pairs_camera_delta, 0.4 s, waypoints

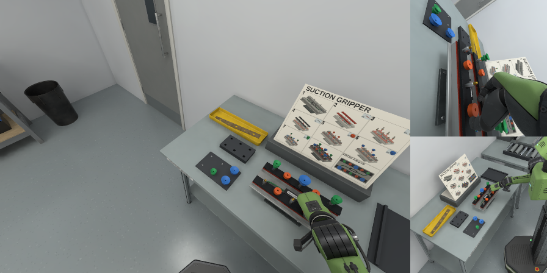R 368 262 604, 48 49 73, -11 -79 60, 23, tips 15 21 124, 15 73 125, 6 44 74, -10 40 66. Base. Camera 1598, 0 -67 -74

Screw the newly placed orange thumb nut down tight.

position x=+0 y=+5 z=+5 rotation rx=-3.6 ry=+0.1 rz=-11.9 grip=-1 thumb thumb_x=+0 thumb_y=+0 thumb_z=+0 index index_x=+0 index_y=+0 index_z=+0 middle middle_x=+0 middle_y=+0 middle_z=+0 ring ring_x=+0 ring_y=+1 ring_z=-1
